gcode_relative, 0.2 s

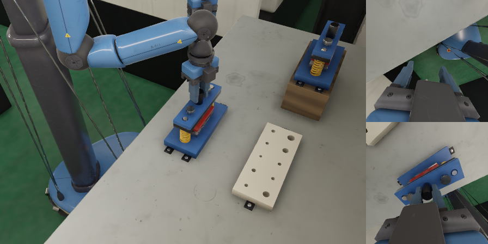R 366 -227 142, 0 0 -100, -82 -57 0, 27. L 418 126 147, 0 0 -100, -97 -25 0, 68. Base. Camera 249 -937 789, 7 68 -73, 100 -9 0

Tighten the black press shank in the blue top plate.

T1 G91 G1 X0.0 Y0.0 Z0.0 A0.0 B0.0 C-25.6 S18.1
